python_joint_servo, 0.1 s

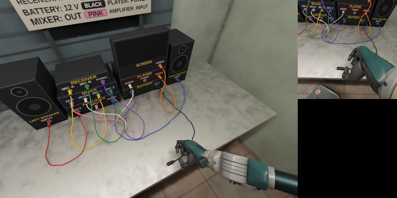R joints -3 81 -45 135 -164 24 -93, 323 -139 62, -7 53 -85, 99 11 -2, 12, tips 17 28 106, 17 67 108, 7 44 74, -10 41 66, -22 39 60. Torso joints 713. Base. Camera 130 -9 653, 67 -3 -74, -5 -100 0
arm.servo_j([-0.044, 1.412, -0.791, 2.355, -2.865, 0.417, -1.627])
arm.gripper.move(0.012)
arm.move_thumb(0.017, 0.028, 0.106)
arm.move_index(0.017, 0.067, 0.108)
arm.move_middle(0.007, 0.044, 0.074)
arm.move_ring(-0.010, 0.041, 0.066)
arm.move_little(-0.022, 0.039, 0.060)
torso.move(0.713)
base.move(0.000, 0.000, 0.000)

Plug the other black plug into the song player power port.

arm.servo_j([-0.202, 1.388, -0.656, 2.310, -2.830, 0.347, -1.743])
arm.gripper.move(0.013)
arm.move_thumb(0.017, 0.027, 0.106)
arm.move_ring(-0.010, 0.041, 0.067)
arm.move_little(-0.021, 0.039, 0.059)
